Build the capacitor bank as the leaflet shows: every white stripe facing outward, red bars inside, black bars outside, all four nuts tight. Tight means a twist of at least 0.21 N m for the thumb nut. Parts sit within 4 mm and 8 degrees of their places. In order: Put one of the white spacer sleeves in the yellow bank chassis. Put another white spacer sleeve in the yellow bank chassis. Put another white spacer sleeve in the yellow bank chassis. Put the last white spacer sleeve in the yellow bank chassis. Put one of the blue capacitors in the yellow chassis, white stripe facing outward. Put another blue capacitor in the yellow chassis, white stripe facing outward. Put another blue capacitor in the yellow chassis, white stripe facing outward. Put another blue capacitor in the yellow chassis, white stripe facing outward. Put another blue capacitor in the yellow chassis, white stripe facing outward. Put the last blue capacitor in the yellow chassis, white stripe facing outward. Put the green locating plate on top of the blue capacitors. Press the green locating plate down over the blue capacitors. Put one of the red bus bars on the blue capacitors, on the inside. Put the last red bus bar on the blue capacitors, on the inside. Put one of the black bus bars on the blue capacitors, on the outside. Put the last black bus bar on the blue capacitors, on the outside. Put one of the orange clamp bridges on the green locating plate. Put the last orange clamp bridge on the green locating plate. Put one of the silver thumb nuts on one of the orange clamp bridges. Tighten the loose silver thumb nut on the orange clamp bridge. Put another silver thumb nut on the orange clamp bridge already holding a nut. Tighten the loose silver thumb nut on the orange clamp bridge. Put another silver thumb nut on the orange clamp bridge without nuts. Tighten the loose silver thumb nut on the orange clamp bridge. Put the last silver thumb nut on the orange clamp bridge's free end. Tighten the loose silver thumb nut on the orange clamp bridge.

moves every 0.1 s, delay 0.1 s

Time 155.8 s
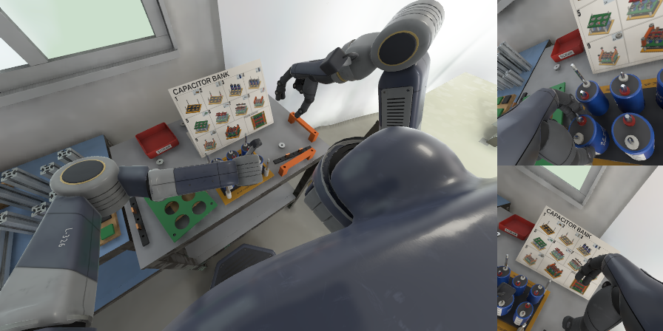C558 R526571347479598504445485582057t515511624i524583625m506583625r490540566l479539559e594588309 L477636325505599511589500454042t514482624i525425625m506425625r490457556l478458551e426572284 E467557

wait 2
Lt502481496i498510499
L499500498t501491499i499505500m500505499
Lt500501500i500499500m500499500
Lt500502500i500498500m500498500
Lt500502500i500497500m500497500
Lt500503500i500496500m500496500
Lt500506500i500494500m500494500r500502502l500501501
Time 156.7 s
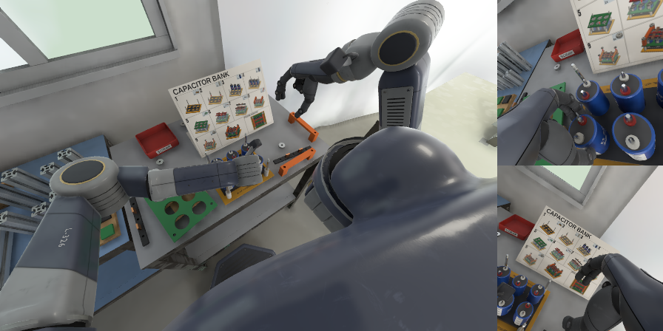C558 R526571347479598504445485582057t515511624i524583625m506583625r490540566l479539559e594588309 L477636325505599511589500454049t515486624i525421626m506422626r490457556l478458551e426572284 E467557

Lt500504500i500496500r500501503l500501503
Li499498500r500502507l500501503
Ll501502506
Ll501501504
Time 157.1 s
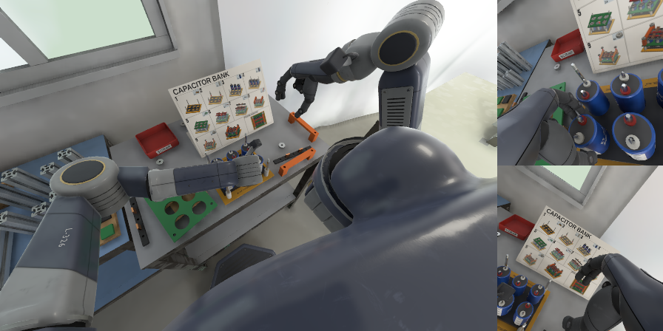C558 R526571347479598504445485582057t515511624i524583625m506583625r490540566l479539559e594588309 L477636325505599511589500454057t514489624i524417626m506417626r490459561l478460554e426572284 E467557

Lr500500502l500500503
Lr500500502l500500502
L500491498r500500502
L500479498r500500502
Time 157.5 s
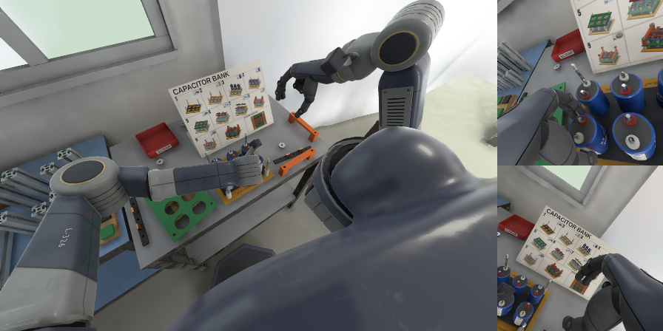C558 R526571347479598504445485582057t515511624i524583625m506583625r490540566l479539559e594588309 L477636325505599511589500454057t514490624i524417626m506417626r490460564l478461558e426572284 E467557

L497470498500503500500l500500501
L492465498499508500500r500500501e485479498
L488469496499513501500e479478495
L486477493499517501500e472483490
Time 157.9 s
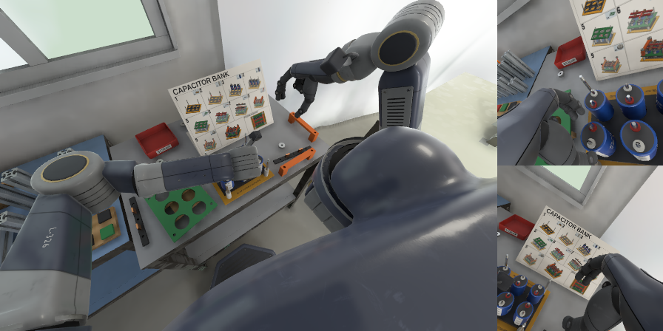C558 R526571347479598504445485582057t515511624i524583625m506583625r490540566l479539559e594588309 L475623325506599510585500447057t514490624i524417626m506417626r490460566l478461559e419564283 E467557

L485485492499519500500e471485487
L485489492499519500500
L486492492499518501500
L486494493500518501500
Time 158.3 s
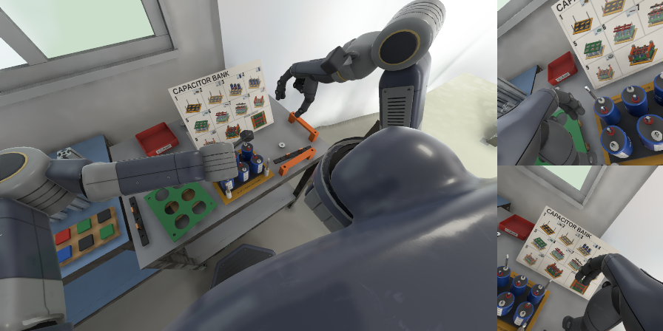C558 R526571347479598504445485582057t515511624i524583625m506583625r490540566l479539559e594587310 L469616322507600507567500426057t514490624i524417626m506417626r490460566l478461560e407558277 E467557

L485499493500519501500
L484503493499519501500e472495477
L484506493499518501500e473495476
L485508493500518501500e475498475
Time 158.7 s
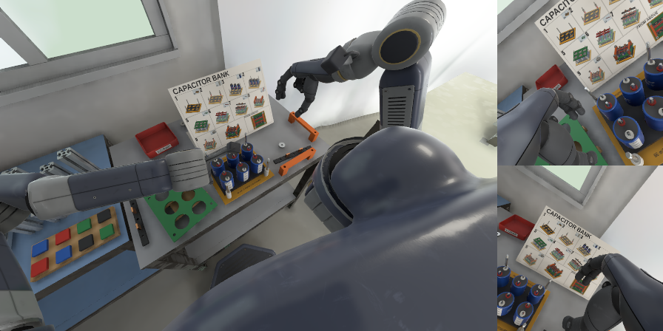C558 R526571347479598504445485582057t515511624i524583625m506583625r490540566l479539559e594588309 L462617319507600503540500408057t514490624i524417626m506417626r490460566l478461560e395557267 E467557

L485511492500519501500
L484512493500519501500
L484512493500518501500
L485512492500518501500
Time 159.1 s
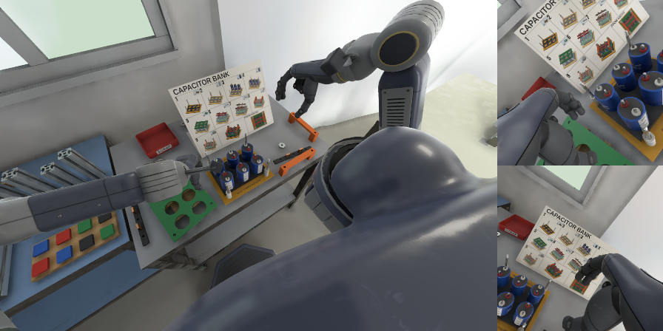C558 R526571347479598504445485582057t515511624i524583625m506583625r490540566l479539559e594588309 L456622316506600501516500401057t514490624i524417626m506417626r490460566l478461560e385558255 E467557

L485512492500519501500e486495474
L486512492500519501500e488493476
L485512493500518501500e490490479
L485512493500518501500e492489481
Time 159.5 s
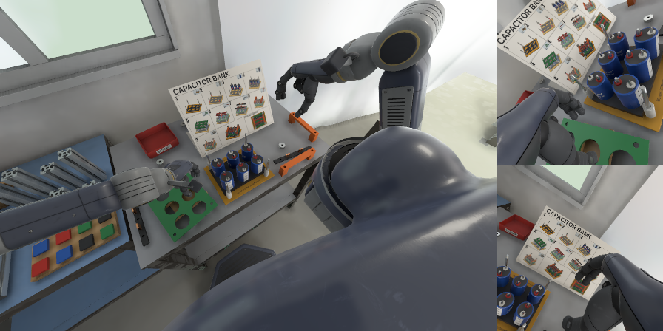C558 R526571347479598504445485582057t515511624i524583625m506583625r490540566l479539559e594588309 L450627313504600500488500401057t514490624i524417626m506417626r490460566l478461560e380554244 E467557

L485512493500519501500e495487485
L485513492500519501500e497482489
L485512493500519501500
L485512493501519501500
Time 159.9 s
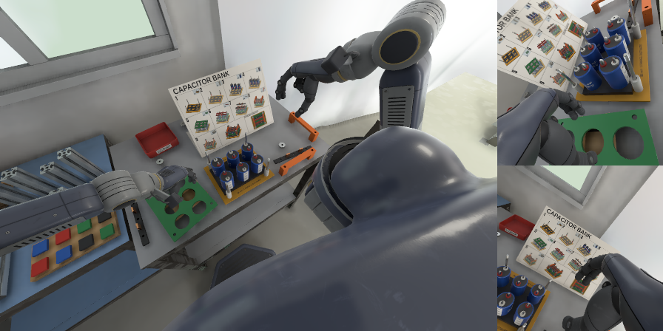C558 R526571347479598504445485582057t515511624i524583625m506583625r490540566l479539559e594588309 L442634310502600498457499410057t514490624i524417626m506417626r490460566l478461560e379547240 E467557

L485512493501518501500e498495493
L484512493501518501500e492520484
L487510492501517501500e490534479
L490508493501514500500e493532482
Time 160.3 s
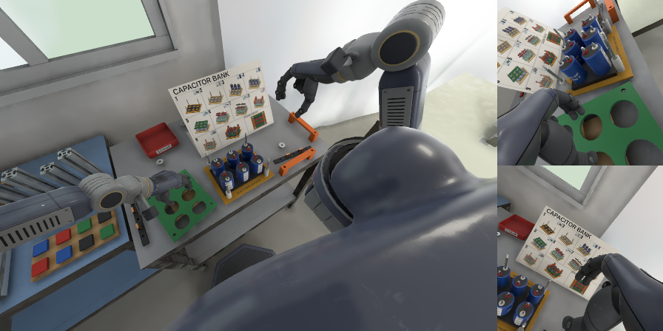C558 R526571347479598504445485582057t515511624i524583625m506583625r490540566l479539559e594588309 L436639308500600499438500422057t514490624i524417626m506417626r490460566l478461560e376552234 E467557

L494505495501509500500
hold
hold
hold
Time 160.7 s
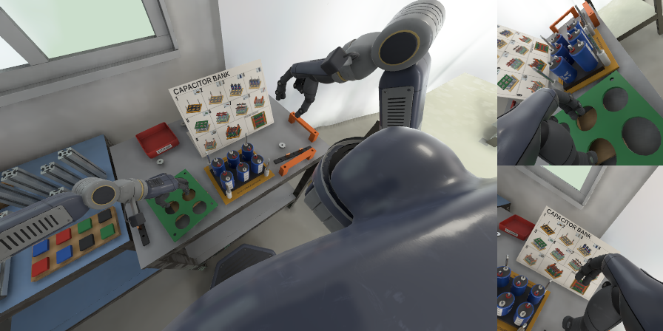C558 R526571347479598504445485582057t515511624i524583625m506583625r490540566l479539559e594588310 L434640307500600500430500429057t514490624i524417626m506417626r490460566l478461560e376557231 E467557

hold
hold
Lt501495500i500505500m500505500
Lt501492500i500508500m500508500
L500499499t501494500i500503500m500503500l501500499
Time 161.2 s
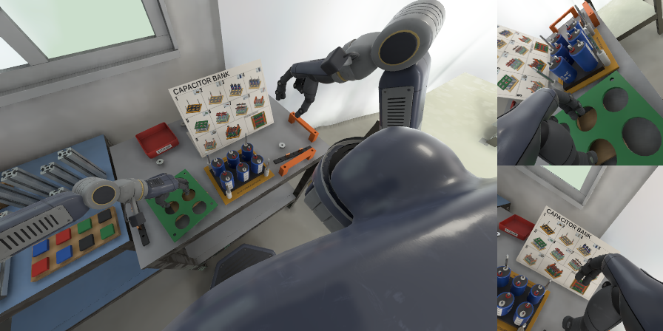C558 R526571347479598504445485582057t515511624i524583625m506583625r490540566l479539559e594588310 L434640307500600500430500429053t515488624i524420626m506420626r490460566l478461560e376557231 E467557

Lt500498500i500503500m500503500l501500500
Lt500496500i500505500m500505500
hold
Lt500496500i500504500
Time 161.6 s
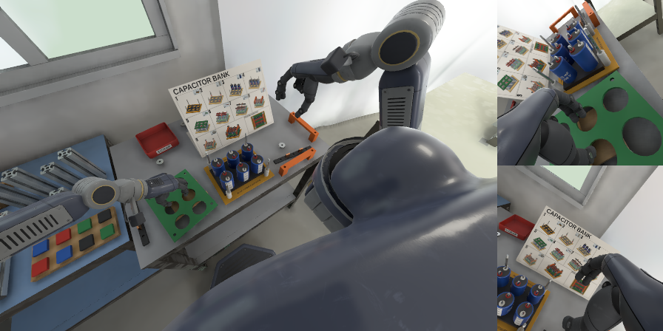C558 R526571347479598504445485582057t515511624i524583625m506583625r490540566l479539559e594588310 L434640307500600500430500429039t515481624i524427626m506427626r490460566l479461559e376557231 E467557

Lt500497499i500502499m500502499
L500502499t500489498i499506499m500506498r500500498l500500498
L500510500t500498500i500502500m500502500r499500500l499500500
L500517500t500493499i500504500m500504499r500500498l500500499
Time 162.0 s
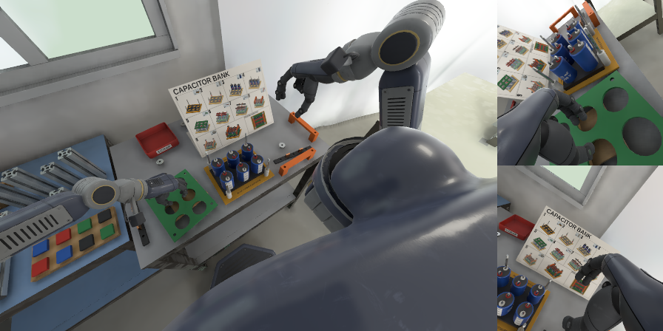C558 R526571347479598504445485582057t515511624i524583625m506583625r490540566l479539559e594588310 L434641307500600500430500429028t515474623i523431625m506431624r490460565l479461559e376558231 E467557

L501519499t500504501i501497501m500497501r500500501l500500501
L501516499
L501508499
hold
